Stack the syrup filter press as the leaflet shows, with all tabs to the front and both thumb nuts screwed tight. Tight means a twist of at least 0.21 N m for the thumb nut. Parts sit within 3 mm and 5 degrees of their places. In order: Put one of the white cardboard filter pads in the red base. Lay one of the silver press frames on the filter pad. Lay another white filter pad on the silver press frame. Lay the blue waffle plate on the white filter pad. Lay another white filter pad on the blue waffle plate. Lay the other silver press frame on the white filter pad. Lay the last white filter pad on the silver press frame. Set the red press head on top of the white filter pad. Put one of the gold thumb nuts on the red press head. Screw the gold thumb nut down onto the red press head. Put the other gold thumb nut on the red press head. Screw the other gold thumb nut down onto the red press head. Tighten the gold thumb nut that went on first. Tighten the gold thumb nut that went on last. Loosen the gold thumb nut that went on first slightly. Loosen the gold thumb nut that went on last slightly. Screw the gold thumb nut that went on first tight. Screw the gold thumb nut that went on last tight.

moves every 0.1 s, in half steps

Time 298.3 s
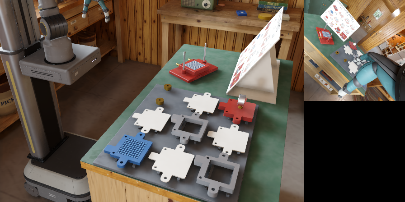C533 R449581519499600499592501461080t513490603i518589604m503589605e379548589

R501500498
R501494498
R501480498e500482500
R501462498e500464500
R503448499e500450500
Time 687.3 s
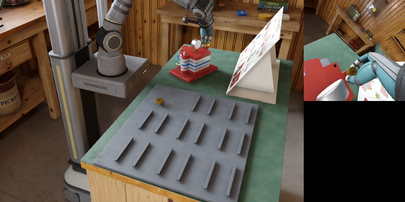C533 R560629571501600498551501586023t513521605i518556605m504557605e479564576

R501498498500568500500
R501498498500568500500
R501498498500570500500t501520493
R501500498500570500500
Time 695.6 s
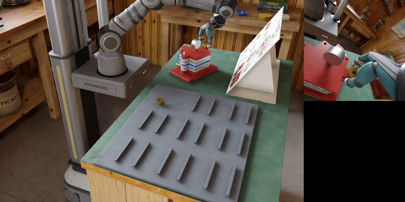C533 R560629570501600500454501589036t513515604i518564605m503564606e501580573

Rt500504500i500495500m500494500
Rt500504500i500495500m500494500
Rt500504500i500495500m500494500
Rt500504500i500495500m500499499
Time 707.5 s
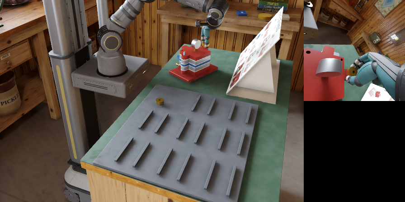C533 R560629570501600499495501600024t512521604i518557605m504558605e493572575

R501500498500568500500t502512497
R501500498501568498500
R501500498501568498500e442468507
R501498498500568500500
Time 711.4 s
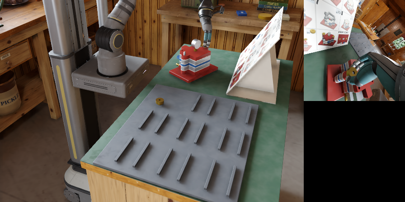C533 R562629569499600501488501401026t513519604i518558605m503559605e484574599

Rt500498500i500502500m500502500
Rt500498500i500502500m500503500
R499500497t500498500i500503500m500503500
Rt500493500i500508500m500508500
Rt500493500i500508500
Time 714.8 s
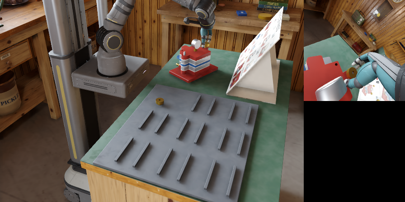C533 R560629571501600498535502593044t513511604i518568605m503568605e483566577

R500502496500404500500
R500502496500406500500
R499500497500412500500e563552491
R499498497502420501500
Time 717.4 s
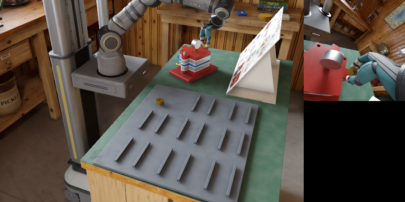C533 R560629570501600499475501597023t513521604i518556605m503558605e498577574

R500498500500566500500
R500498500500568500500
R500498500500568500500
R500498500500570500500
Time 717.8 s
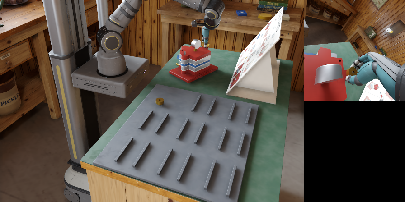C533 R560629570501600499514501599023t513521605i518556605m503557605e490570575

R500498500500570500500
R501500498500568500500e442468507
R501500498500568500500
R501500498500568500500
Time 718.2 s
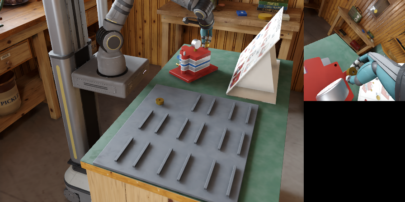C533 R560629571500600498553501585023t513521605i518556605m503557605e480564576

R500500500500568500500
R500500500500568500500
R500498500500568500500
R501500498500568500500
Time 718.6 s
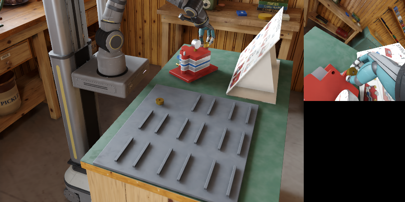C533 R560629571499600498582502557022t512522604i518556605m503558605e469560574

R501500498500568500500
R501500498500570500500
R503500499500570500500
R503500499500568500500
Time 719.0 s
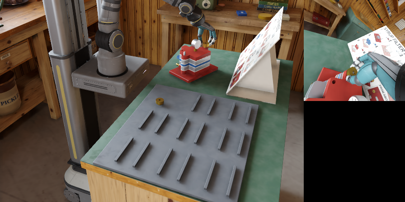C533 R561629571498600499598502519022t512522604i518556605m503558605e462558569

R503500499498568499500
R503500497498568499500
R503500497498570499500
R503500497501570498500
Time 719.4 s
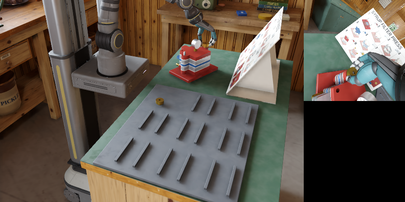C533 R561629571498600499598502479022t512522604i518556605m503558605e461558569

R502500496501570498500
R502500495501570498500e520506550
R502500495500570500500
R502500496500570500500
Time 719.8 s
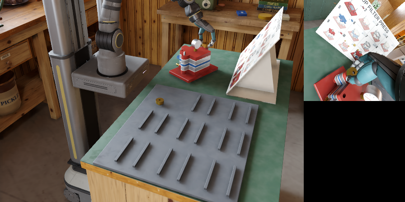C533 R562629571498600500584501446022t513522605i518556605m503558605e464559576

R502500496500570500500
R501502494498570499500t502517494i499489497m500492498
R501502494500570500500t501517494m500493499
R499500493500570500500
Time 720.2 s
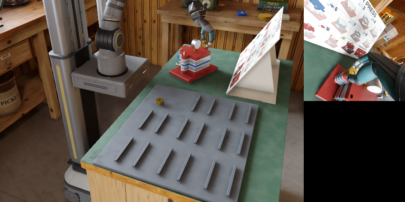C533 R562629570499600500555501417015t515526604i518552604m503554604e470563588

R499500493500568500500
R498500495499568502500
R500500496499564502500
R499500497502558501500
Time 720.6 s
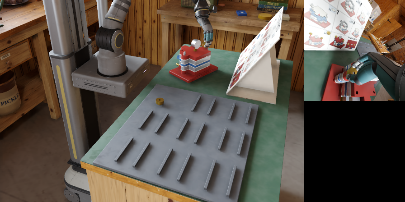C533 R562629570499600500513501401015t515525604i518551605m503554605e478570596

R499500497502546501500
R497498497502536501500
R496498498500522500500
hold
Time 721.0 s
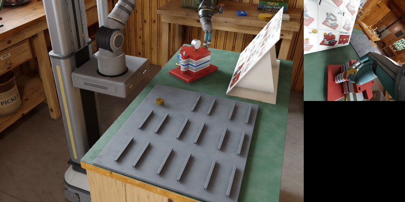C533 R562629569499600501489501401015t514525604i518551605m503554605e483574599

Rt499517494m501494497
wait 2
Rt499511497i500494498m500496499
Rt500502500i500499500m500499500
Rt500499500i500501500m500501500
Rt500499500i500501500m500501500
Rt500498500i500502500m500502500
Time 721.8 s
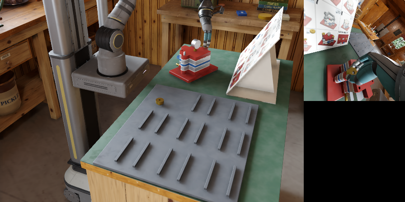C533 R562629569499600501488500401019t515523604i518554605m503556605e484574599

R499500497t499498500i500502500m500503500
Rt499492500i499509500m500507500
Rt499488500i499516500m500511500
Rt499489500i499513500
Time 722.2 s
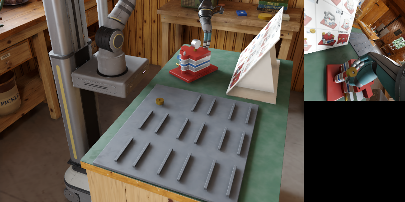C533 R562629569499600501488501401037t514515604i518565605m503564606e483574599

R501498498t499493500i500507500
Ri500501500
hold
R499500497500496500500
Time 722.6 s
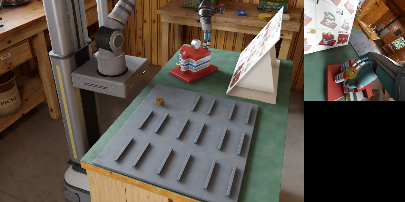C533 R562629569499600501488501401045t513510604i517568605m503568605e484574599

R499500497500488500500
R499500497500476500500
R501500498500462500500
R500500500502448501500
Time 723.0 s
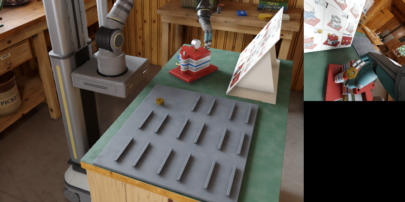C533 R562629570499600501503501400045t513510604i517568605m503568605e481572598

R500500500500434500500
R498498499500426500500
R498498499500422500500
R498498499500422500500
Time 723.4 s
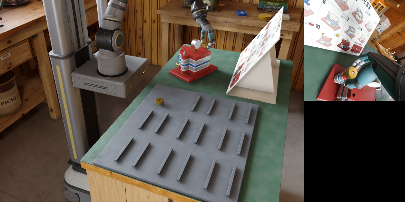C533 R562629570498600500545501411045t513510604i517568605m503568605e472565591

R497498501500420500500
R497498501500420500500
R497498501502420501500
R498500499502422501500
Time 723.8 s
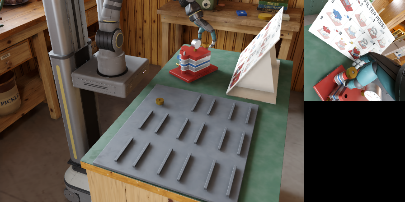C533 R562629571498600499578501437045t513510604i517568605m503568605e464559578

R500498500503422499500
R500498500501422498500
R499498497500422500500
R498500495500424500500
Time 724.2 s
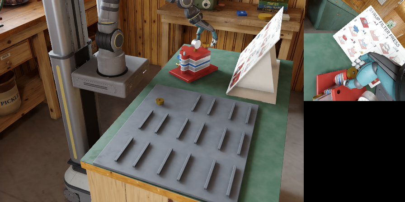C533 R561629571498600499599502484045t513510604i517568605m503568605e461558569

R498500495500430500500
R500500496501438498500
R501498498501452498500
R503498499501466498500
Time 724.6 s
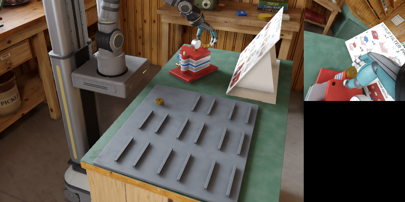C533 R561629571499600499599501516045t513510604i517568605m503568605e461558569

R502498501500480500500
hold
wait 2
Rt500502500i500498500m500498500
Rt500506500i500495500m500495500
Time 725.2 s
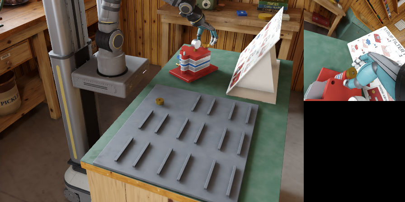C533 R561629571499600498597501524045t513511604i517568605m503568605e463558570

Rm500495500
Ri500495500m500495500
Rt500504500i500495500m500495500
Rt500504500i500495500m500495500
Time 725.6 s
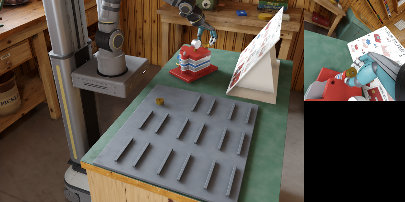C533 R561629571499600498597501524033t513516604i517562605m503562605e463558570

Ri500494500m500495500
Rt499504500i500494500m500494500
Rt499500500i500494500m500494500
Rt500504499i500497499m500498499
Rt501519495i500488496m500494497
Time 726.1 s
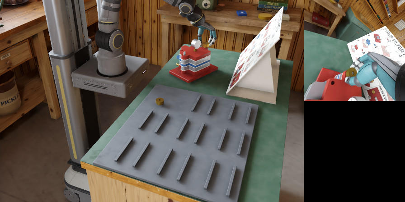C533 R561629571499600498597501524024t513519604i518556605m503557606e463558570

Rt503533487i499480492m500489495
Rt504538482i499476489m501487494
R499498497500506500500t503532486i499480491m501488495
R499498497500514500500t502526490i499482493m501489496
R499500497500526500500
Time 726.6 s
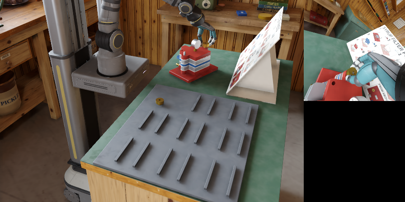C533 R561629571499600498598501521021t514522604i517555605m503557605e462558569

R499500497500536500500t502528489i499481493m500488496
R500500496500544500500t503531487i500478492m501487495
R500500496500546500500t503534484i500476490m501485494
R499500497500542500500t503536483i500474489
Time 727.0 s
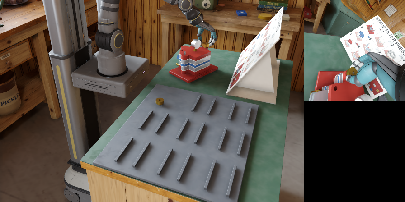C533 R561629571499600498600501495021t513522604i520554605m504557605e460558568

R499500497500534500500i498475489
R498500499500522500500i496477489m500484493
hold
Rt507536482
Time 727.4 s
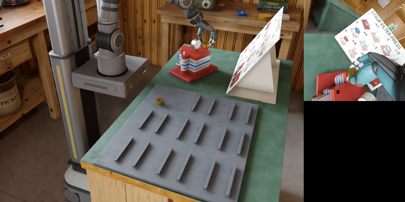C533 R561629572499600499599501483021t510522604i519554605m503557605e460558568

R498500495
hold
hold
R498500495502508501500
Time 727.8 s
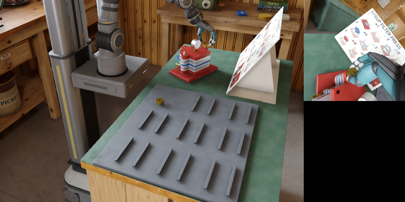C533 R561629572499600499599501483021t511522604i518554605m503557605e460558568

R499500493502516501500t508536482
R499502493500528500500
R501500494500538500500
R500500496500544500500
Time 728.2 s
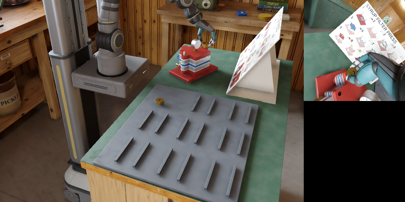C533 R562629571499600499594501467020t514522604i518554605m503556605e461558569

R500500496500544500500
R500500496500544500500
R500500496499544502500
R500500496499538502500
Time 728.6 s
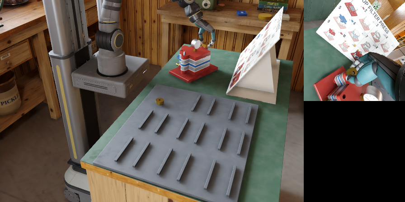C533 R562629571499600500585501447020t514522604i518554605m503556605e463559574

R499500497500530500500
R499500497500518500500
hold
hold
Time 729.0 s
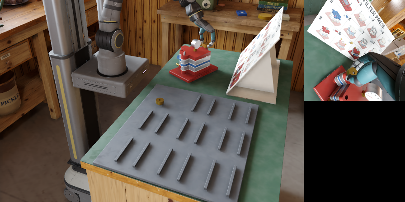C533 R562629571499600500577501436020t515522604i518554605m503556605e465559577

Rt504535483i498476489
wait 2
R501500498500506500500t503533485i497478490m501486494
R501500498500514500500t501526490i496482493m501488496
R501500498500526500500t501527489m501488495
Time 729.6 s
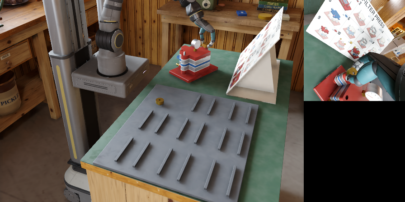C533 R562629571499600500575501434021t515522604i515555605m502556605e465560578

R499500497500534500500t502531487i501479492m502487495
R499500497500540500500t502534484i501476490m502486494
R499498497500542500500t503536483i501475489m501485493
R499498497500542500500
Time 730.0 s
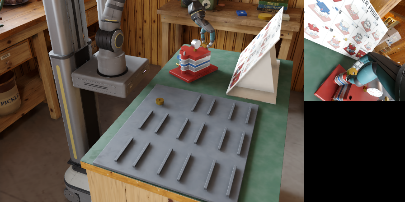C533 R562629570499600500559501419021t514522604i517554605m503556605e469561583

R499498497500540500500
R497498497500534500500
R496498498502526501500e514514528
R496498498500516500500
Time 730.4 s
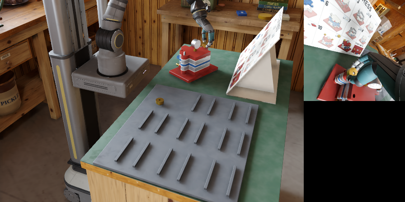C533 R563629570499600500541501409020t513522604i518554605m503557605e472564588

hold
hold
hold
hold
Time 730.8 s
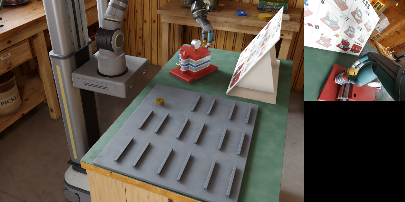C533 R563629570499600500538500407020t513522604i518554605m503557605e473565590

hold
hold
hold
hold
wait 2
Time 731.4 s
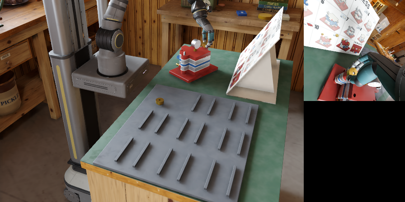C533 R563629570499600500538500407020t513522604i518554605m503557605e472565590

hold
hold
hold
hold
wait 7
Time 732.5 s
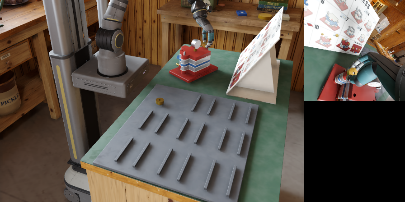C533 R562629570499600500538500407020t513522604i518554605m503557605e473565590

hold
hold
hold
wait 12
R496498498502506501500
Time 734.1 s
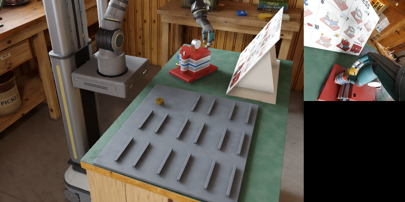C533 R562629570499600500538500407020t513522604i518554605m503557605e473565590

R496498498502514501500
R496500498500526500500t505535483i498475488m502483493
R496500498500534500500
R496500498500538500500
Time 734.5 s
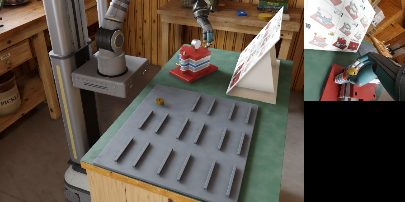C533 R562629570499600500523501403020t513522604i519554605m505557605e475567592

R498500499502540501500m500484493
R499500497502542501500
R499500497500540500500
R499500497500534500500
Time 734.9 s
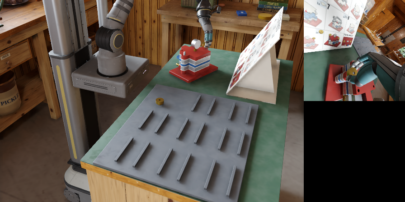C533 R562629569499600501499501400020t513522604i519553605m505557606e480571596

R496500498500526500500
R496500498502516501500
hold
Rt507536483
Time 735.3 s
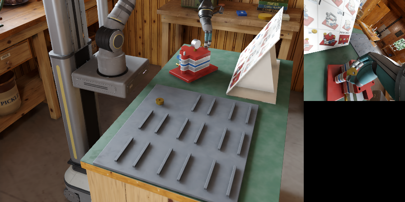C533 R562629569499600501490501401020t513522604i520553605m505557605e483573597

R498500499500502500500
hold
hold
hold
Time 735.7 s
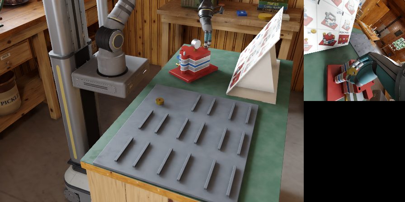C533 R562629569499600501489501401020t514522604i519553605m505557605e483573597

hold
hold
hold
hold
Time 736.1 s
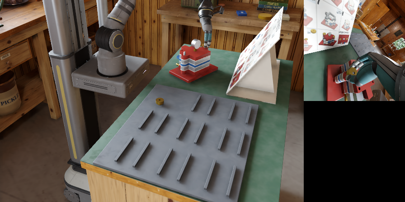C533 R562629569499600501489501401020t514522604i519553605m505557605e483573597

hold
hold
hold
hold
hold
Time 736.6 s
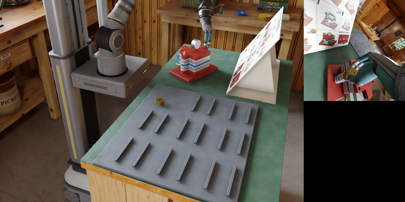C533 R562629569499600501489501401020t514522604i519553605m505557605e483573597

hold
hold
hold
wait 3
Rt506536482
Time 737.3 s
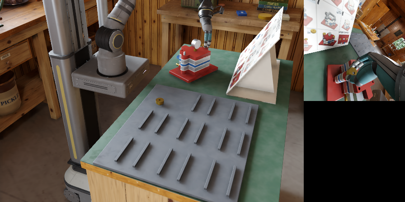C533 R562629569499600501489501401020t515522604i519553605m505557605e483573597

hold
hold
hold
hold
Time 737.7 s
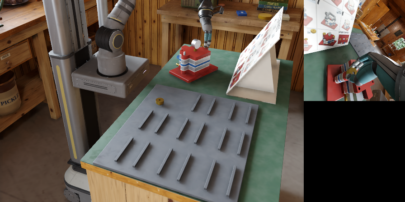C533 R562629569499600501489501401016t517525604i519552604m505555605e483573597

Rt502536482i497476489m499484494
hold
hold
hold
hold
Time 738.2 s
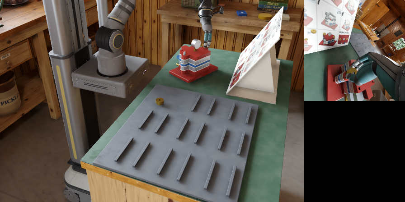C533 R562629569499600501489501401015t517525604i519552605m504555605e484573597

hold
hold
hold
hold
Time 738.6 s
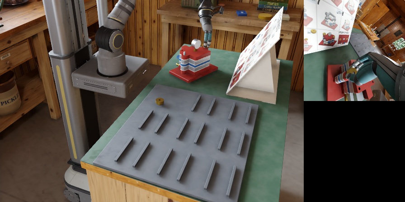C533 R562629569499600501489501401015t516525604i519552605m504555605e484573597

hold
hold
hold
Rt500533482
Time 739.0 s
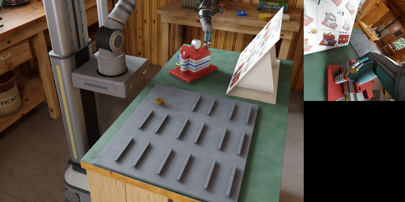C533 R562629569499600501489501401012t517527603i519550605m504554605e484573597

hold
hold
hold
hold
hold
